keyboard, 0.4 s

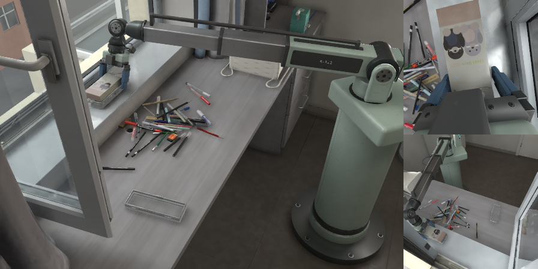R -359 930 1409, -17 92 -36, -90 0 43, 94. Camera 1059, 0 65 76, 100 0 0

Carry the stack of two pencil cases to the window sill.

> d10 r48 w18
